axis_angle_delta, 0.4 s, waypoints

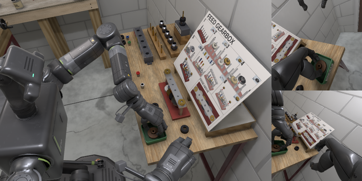R 518 -190 166, 37 34 -86, 64 58 50, 51, tips 15 14 124, 23 79 126, 6 79 125, -10 40 66, -21 39 59. L 464 -14 38, 0 0 -100, -86 50 0, 34, tips 15 -22 124, 24 -71 125, 7 -71 125, -10 -40 66, -22 -39 59. Base. Camera 404 -448 782, 2 67 -74, 98 -14 -10

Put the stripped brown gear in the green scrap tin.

right position: 0.0 0.0 0.0; rotation: -0.96 -0.28 0.00 0.1; thumb: 0.0 0.1 0.0; index: 0.0 0.1 -0.1; middle: 0.0 -0.1 0.0; ring: 0.0 0.0 0.0; little: 0.0 0.0 -0.1
left position: 0.0 0.4 7.3; gripper: 3.4; thumb: 0.0 0.0 0.0; index: 0.0 0.0 0.0; middle: 0.0 0.0 0.0; ring: 0.0 0.0 0.0; little: 0.0 0.0 0.0
base: 0.0 0.0 0.0
